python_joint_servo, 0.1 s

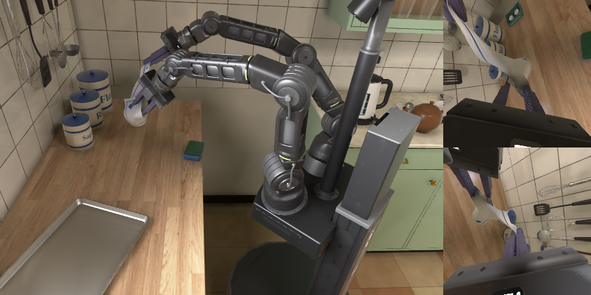R joints -43 43 4 50 -18 45 -89, 621 264 364, 60 58 -55, 39 39 83, 2. L joints 54 -15 40 105 -6 41 -96, 542 367 256, 64 11 -76, -75 -13 -65, 34. Torso joints 526. Camera -315 967 824, 52 -63 -58, -75 -66 5
right.servo_j([-0.758, 0.755, 0.071, 0.869, -0.313, 0.783, -1.545])
right.gripper.move(0.002)
left.servo_j([0.943, -0.265, 0.693, 1.835, -0.104, 0.712, -1.674])
left.gripper.move(0.034)
torso.move(0.526)

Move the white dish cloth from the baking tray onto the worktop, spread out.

right.servo_j([-0.754, 0.749, 0.073, 0.875, -0.310, 0.777, -1.544])
right.gripper.move(0.000)
left.servo_j([0.947, -0.263, 0.695, 1.835, -0.113, 0.717, -1.671])
left.gripper.move(0.040)
